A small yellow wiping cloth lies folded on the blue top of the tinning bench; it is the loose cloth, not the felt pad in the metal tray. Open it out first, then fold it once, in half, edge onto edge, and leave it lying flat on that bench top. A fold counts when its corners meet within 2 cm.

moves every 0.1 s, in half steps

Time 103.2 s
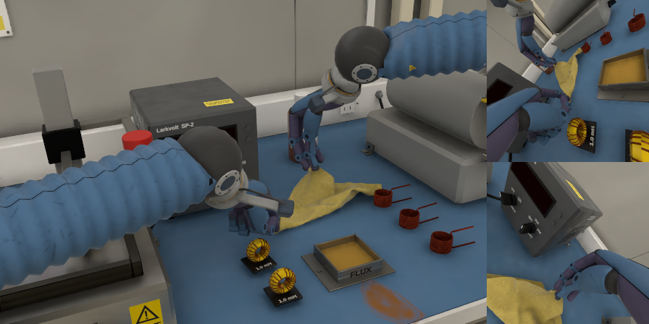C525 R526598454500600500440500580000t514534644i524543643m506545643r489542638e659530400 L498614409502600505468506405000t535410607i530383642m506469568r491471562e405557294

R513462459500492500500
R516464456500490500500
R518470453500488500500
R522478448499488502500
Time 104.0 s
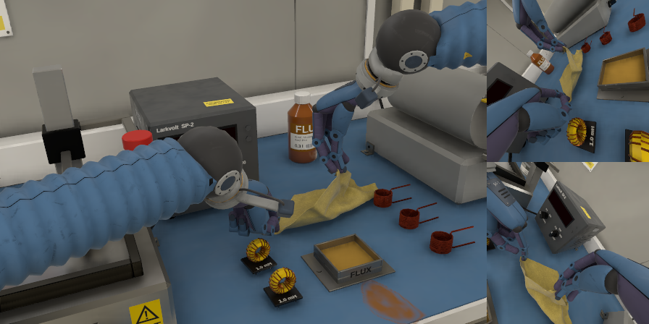C525 R536591435500600501428499570000t513534644i524543643m506545643r489542638e674527396 L498614408502600505468505405000t535410607i530382642m506469568r491471562e405557294

R536532470500490500500e535522493 Li500502501
R532538472500490500500
R527544473498492499500i495486493
R524544478498492499500
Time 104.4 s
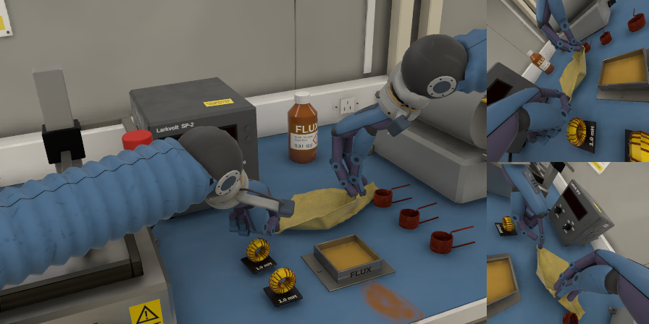C525 R542600428500600501424500565000t513534644i525542643m506545643r489542638e682532394 L498614408502600505468505405000t535410607i530381642m506469568r491471562e405557294

R521540481500494500500
R516530484499496502500i493489494
R511514491
R504502495500498500500t504526496
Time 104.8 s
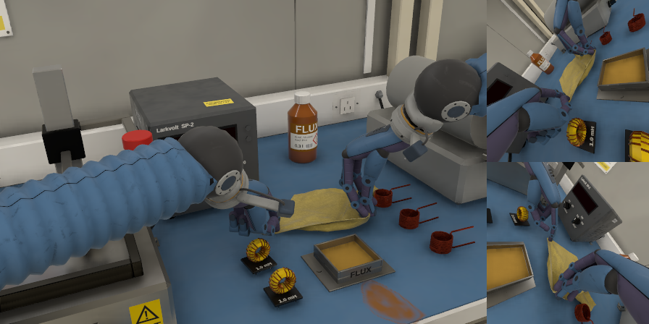C525 R545607426500600500421500562000t512535644i524541642m506545643r489542638e686536393 L498614409502600505468505405000t535410607i530381642m506469568r491471562e405557294

Ri496487493
hold
R500498500
hold
Li500504501
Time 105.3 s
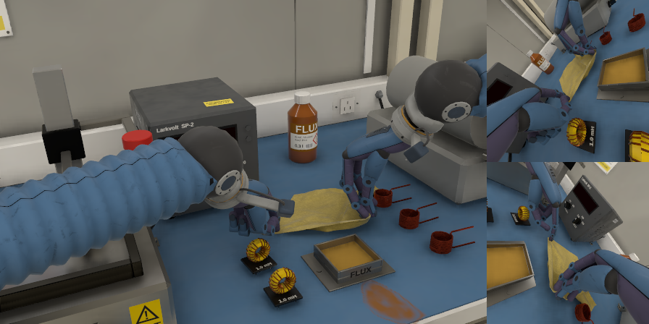C525 R546607425500600500421500561000t512535643i524541642m506545643r489542638e686536393 L498614409502600505468505405000t535410607i530381642m506469568r491471562e405557294

R498498499
hold
hold
hold
L503482503
